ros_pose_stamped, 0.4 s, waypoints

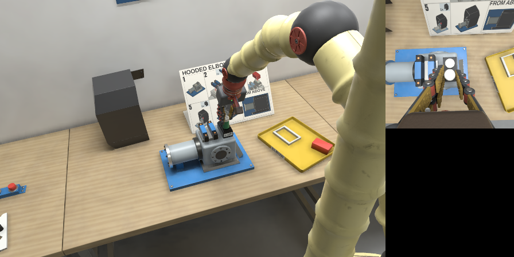R 731 329 230, 35 13 -93, 36 -93 0, 25. Base. Camera -212 300 969, 76 13 -64, 10 -99 -9
pose: {position: {x: 0.7309, y: 0.3288, z: 0.2302}, orientation: {x: -0.965, y: -0.178, z: -0.188, w: 0.035}}
gripper: {position: 0.0246}
base: {forward: 0.0000, left: 0.0000, turn_left: 0.000}

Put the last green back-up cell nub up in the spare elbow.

pose: {position: {x: 0.7302, y: 0.3281, z: 0.2199}, orientation: {x: -0.965, y: -0.178, z: -0.188, w: 0.035}}
gripper: {position: 0.0159}
base: {forward: 0.0001, left: 0.0000, turn_left: 0.000}
